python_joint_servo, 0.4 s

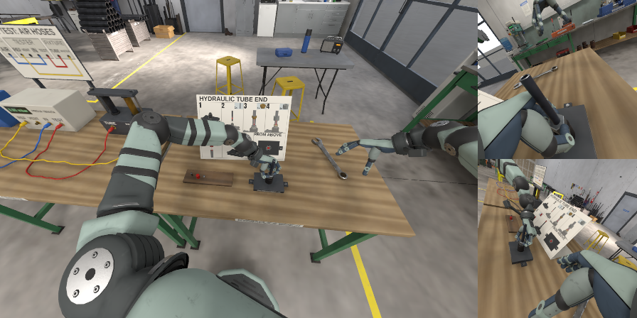R joints 116 28 45 58 18 -65 -65, 593 -163 201, -34 24 -91, 57 82 0, 81, tips 13 -10 103, 18 89 104, 3 89 105, -11 90 102. L joints 103 38 57 92 21 -19 -59, 524 74 61, -28 -31 -91, -74 67 0, 11, tips 17 -22 91, 15 -54 92, 5 -38 52, -9 -36 47. Torso joints 744. Base. Head 25 49. Camera 125 33 613, 59 28 -76, 43 -90 0
right.servo_j([2.032, 0.493, 0.778, 1.008, 0.318, -1.133, -1.137])
right.gripper.move(0.081)
right.move_thumb(0.013, -0.010, 0.103)
right.move_index(0.018, 0.089, 0.104)
right.move_middle(0.003, 0.089, 0.105)
right.move_ring(-0.011, 0.090, 0.102)
left.servo_j([1.793, 0.657, 1.002, 1.606, 0.364, -0.333, -1.030])
left.gripper.move(0.011)
left.move_thumb(0.017, -0.022, 0.091)
left.move_index(0.015, -0.054, 0.092)
left.move_middle(0.005, -0.038, 0.052)
left.move_ring(-0.009, -0.036, 0.047)
torso.move(0.744)
base.move(0.000, 0.000, 0.000)
head.move(0.442, 0.859)

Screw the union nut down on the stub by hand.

right.servo_j([2.032, 0.490, 0.778, 1.002, 0.319, -1.138, -1.136])
left.servo_j([1.756, 0.640, 1.056, 1.529, 0.423, -0.430, -1.146])
left.gripper.move(0.000)
left.move_thumb(0.014, -0.026, 0.088)
left.move_index(0.015, -0.050, 0.090)
left.move_middle(0.005, -0.038, 0.053)
torso.move(0.742)
